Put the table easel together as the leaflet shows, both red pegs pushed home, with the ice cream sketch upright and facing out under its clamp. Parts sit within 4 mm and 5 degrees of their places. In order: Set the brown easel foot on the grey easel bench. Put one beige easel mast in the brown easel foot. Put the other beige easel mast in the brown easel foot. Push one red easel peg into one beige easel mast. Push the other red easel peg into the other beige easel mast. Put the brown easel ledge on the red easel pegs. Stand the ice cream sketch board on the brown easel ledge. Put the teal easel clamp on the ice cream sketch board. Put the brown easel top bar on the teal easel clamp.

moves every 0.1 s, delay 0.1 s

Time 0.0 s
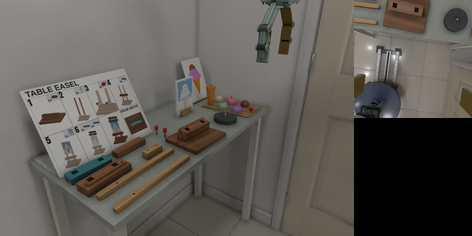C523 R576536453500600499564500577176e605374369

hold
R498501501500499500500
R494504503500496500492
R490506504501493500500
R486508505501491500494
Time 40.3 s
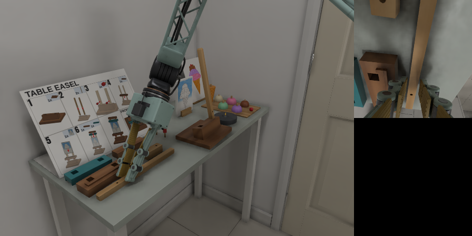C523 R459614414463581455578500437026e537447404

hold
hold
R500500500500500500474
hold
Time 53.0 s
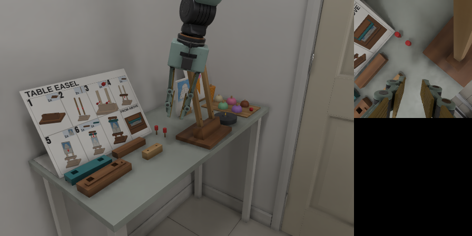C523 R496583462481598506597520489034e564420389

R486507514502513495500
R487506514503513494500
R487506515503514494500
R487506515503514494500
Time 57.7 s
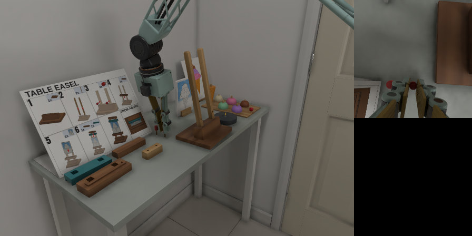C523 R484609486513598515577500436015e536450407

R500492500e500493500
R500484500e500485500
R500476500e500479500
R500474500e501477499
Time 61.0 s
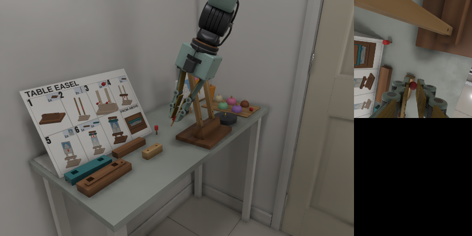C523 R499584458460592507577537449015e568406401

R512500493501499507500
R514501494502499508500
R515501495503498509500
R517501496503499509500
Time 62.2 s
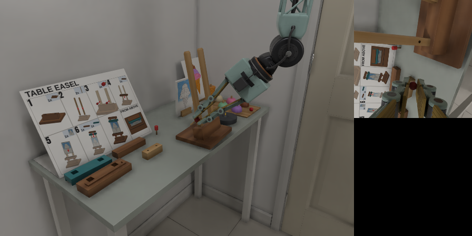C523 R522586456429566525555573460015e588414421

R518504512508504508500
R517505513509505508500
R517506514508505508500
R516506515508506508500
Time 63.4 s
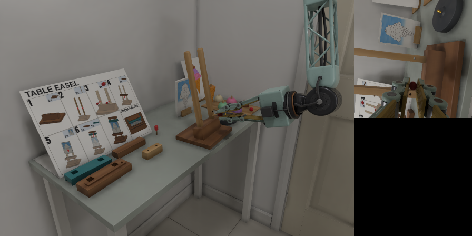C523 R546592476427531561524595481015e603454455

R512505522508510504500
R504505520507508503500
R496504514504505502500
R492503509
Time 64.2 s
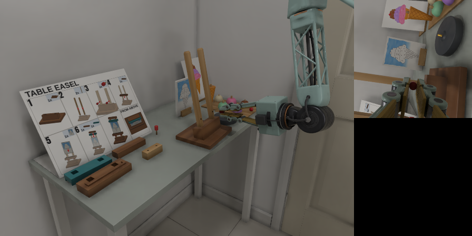C523 R548595487434520573517598488015e597465460

hold
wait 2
R499501501
R498501502
R497501502499500500500
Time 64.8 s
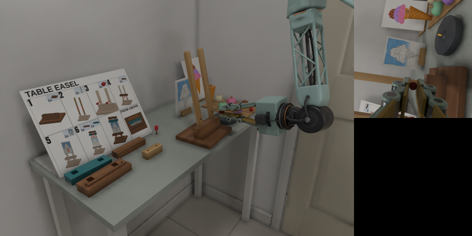C523 R548595487434520572517598488015e597465460

R497501501
R497501501499500499500
R498501502
hold
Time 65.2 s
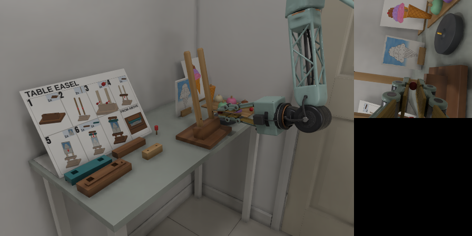C523 R546595488434521572517598487015e595464459

hold
hold
R499500501
R498499502
R499499502
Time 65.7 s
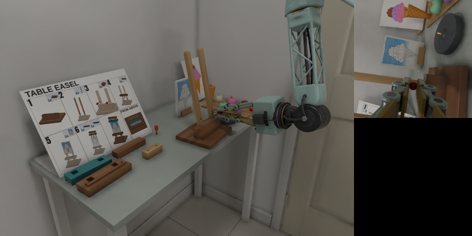C523 R546595488434522572518598487015e595464459

hold
hold
hold
R500500501
R499500501
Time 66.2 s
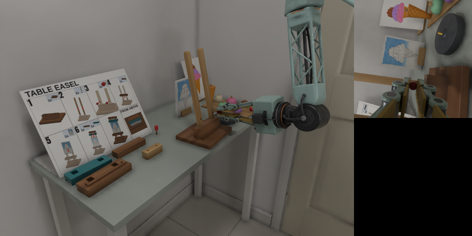C523 R546595489434522572518598487015e595463459

R498500502
R498500502
R497500503
R497501503
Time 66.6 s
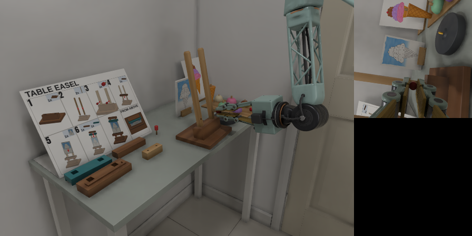C523 R545595490434522572518597487015e595463459

R497501503
R497501502
R497501501
R497501501
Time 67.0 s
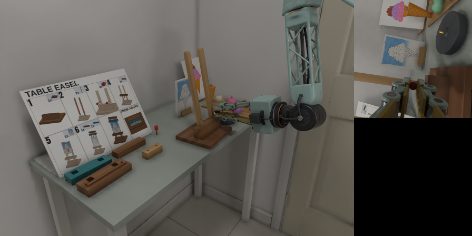C523 R544596491434522572518598487015e593463458

R498501501
R498500501
hold
hold
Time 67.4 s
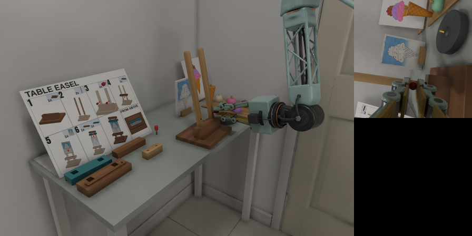C523 R543596491434522572518598487015e592463458

hold
hold
R499501501
hold
R498501502
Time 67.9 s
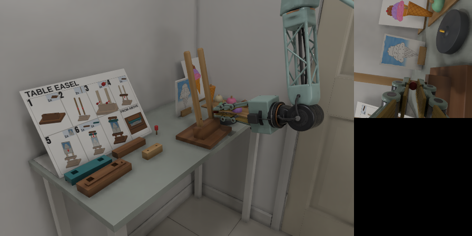C523 R543596491434522572518598487015e592463458

R498500502
R498501502
R498501502
R498501502
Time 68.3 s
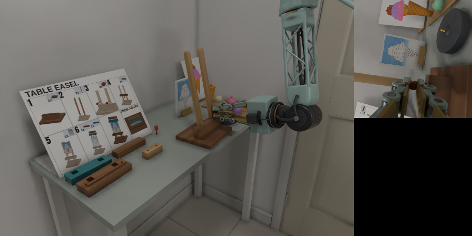C523 R542596492434522572518598487015e591464458

R498500501
R499500501
hold
hold
R500500500
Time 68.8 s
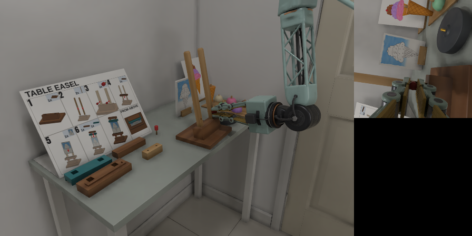C523 R541596493434522572518598487015e590463458

R501500499
R502500499
R502499499
hold
hold
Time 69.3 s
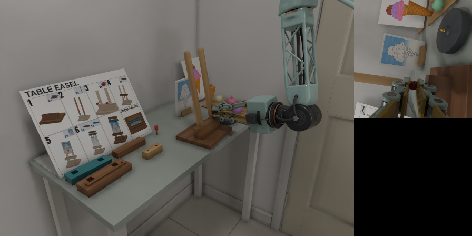C523 R542596492434522572518598487015e591463458

hold
R499501500
R498501501
hold
R499500501
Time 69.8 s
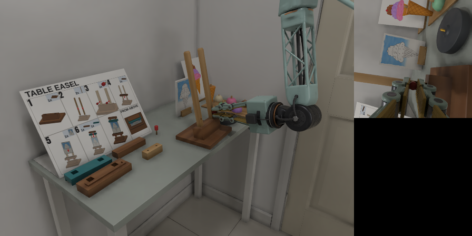C523 R541596493434522572518598487015e591463458

R498500501
R498500502
R497501502
R497501502
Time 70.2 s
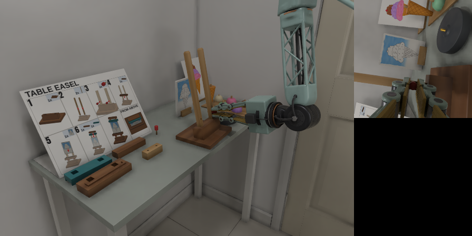C523 R541596493434522572518597487015e590463458

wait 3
R499500500
R500500500
R500500499
R501500499
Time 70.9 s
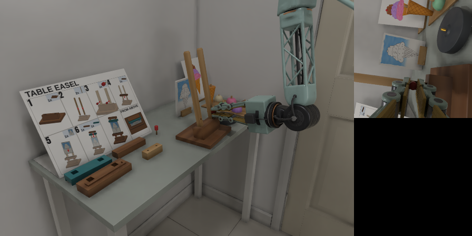C523 R541596493434522572518598487015e590463458

hold
hold
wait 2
R499500501
R498501501
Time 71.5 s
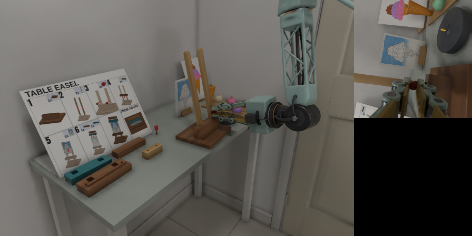C523 R541596493434522572518598487015e590463458

R498501501
hold
hold
R499500501500500500515
R499500501500500500509
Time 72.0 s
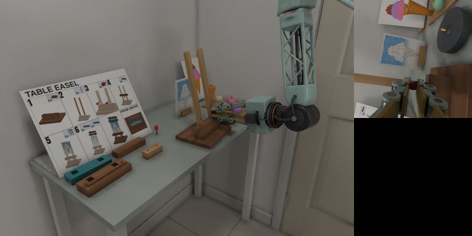C523 R541596493434522572518598487015e590463458

hold
hold
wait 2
R502500498
R504499496
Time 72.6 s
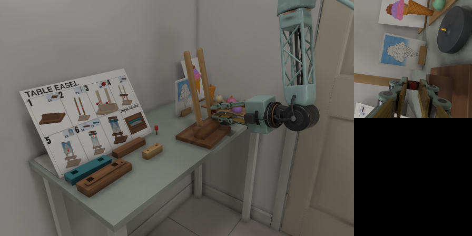C523 R540596493434522572518598487024e590463458

R507498495
R509497494
R512496492
R514496489500499500500
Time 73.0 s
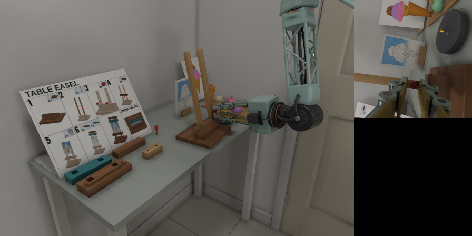C523 R543596491434522572518597487024e592463458

R511495483499497500500
R505494477497494499500
R496494473495492498500
R489495472493490497500
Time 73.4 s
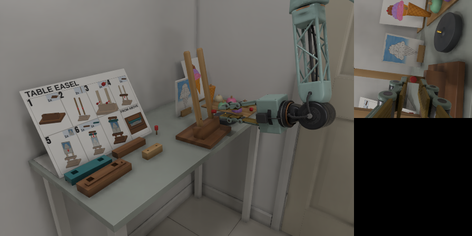C523 R547593484432524569519597485024e599460458

R484496473492488497500
R484496475491488496500
R482495476490489495500
R480494477490490494500
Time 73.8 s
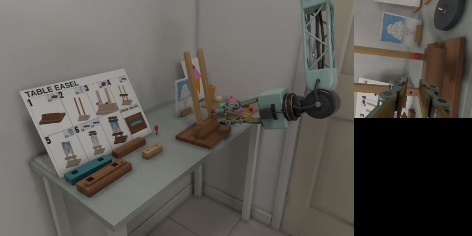C523 R542592472425533557526594479024e600449452

R479495479490490493500
R479495481490491492500
R480494483490492491500
R480494483490493490500
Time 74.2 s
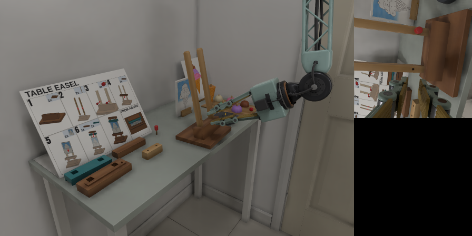C523 R532589462422548540538587470024e595429437

R480495484490494489500
R479495485490494489500
R478495487490495489500
R478495489491496489500
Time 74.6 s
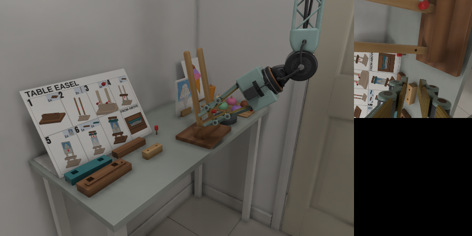C523 R523587456427563526552576462024e587415421

R477495492492497488500
R476496495492498488505
R475496498493499488500
R475496502494500487503
